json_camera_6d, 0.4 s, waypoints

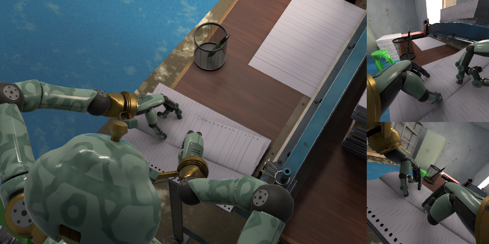R 4 56 1371, -19 8 98, 34 -93 14, 0, tips 18 37 67, 14 41 105, 5 36 62. L -29 6 1406, 51 66 55, -59 74 -34, 32, tips 15 -7 105, 14 -68 105, 5 -37 61. Camera 1309, -1 -42 -91
{"right": {"position": [0.004, 0.056, 1.371], "rotation": [-0.919, -0.365, -0.152, 0.345, -0.928, 0.142], "gripper": 0.000, "thumb": [0.018, 0.037, 0.067], "index": [0.014, 0.041, 0.105], "middle": [0.005, 0.036, 0.062]}, "left": {"position": [-0.029, 0.006, 1.406], "rotation": [0.627, 0.152, -0.764, -0.589, 0.735, -0.336], "gripper": 0.032, "thumb": [0.015, -0.007, 0.105], "index": [0.014, -0.068, 0.105], "middle": [0.005, -0.037, 0.061]}}

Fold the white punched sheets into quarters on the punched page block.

{"right": {"position": [0.000, 0.061, 1.389], "rotation": [-0.918, -0.365, -0.158, 0.344, -0.928, 0.142], "gripper": 0.000, "thumb": [0.019, 0.038, 0.068], "index": [0.014, 0.040, 0.104], "middle": [0.005, 0.036, 0.062]}, "left": {"position": [-0.029, 0.008, 1.409], "rotation": [0.631, 0.144, -0.763, -0.587, 0.731, -0.347], "gripper": 0.032, "thumb": [0.013, -0.009, 0.105], "index": [0.012, -0.068, 0.106], "middle": [0.005, -0.037, 0.061]}}
